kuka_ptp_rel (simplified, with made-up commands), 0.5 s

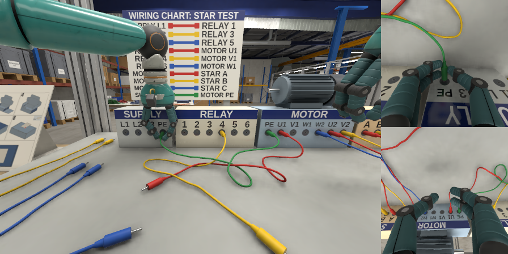R joints 83 92 -54 122 93 -85 -37, 440 -310 149, 22 -1 -97, 0 100 -1, 22, tips 0 -20 146, 12 19 147, -12 19 147. L joints 96 40 -70 77 81 -86 -35, 590 88 59, 14 0 -99, 2 100 0, 9, tips 0 14 146, 12 -12 147, -12 -13 147. Torso joints 452. Base. Head 0 15. Camera 199 0 185, 97 0 -26, 0 -100 0

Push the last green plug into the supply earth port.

R: PTP_REL {A1 0.01, A2 -0.07, A3 -0.01, A4 -0.05, A5 -0.02, A6 -0.03, A7 0.00}
L: PTP_REL {A1 0.84, A2 -1.89, A3 0.32, A4 -5.24, A5 2.28, A6 -2.01, A7 -3.96}
L: GRIP(0.0)
L: SET_thumb({thumb_x 0.0, thumb_y -23.4, thumb_z -14.4})
L: SET_index({index_x 0.0, index_y 17.3, index_z -9.6})
L: SET_middle({middle_x 0.0, middle_y 17.7, middle_z -9.5})
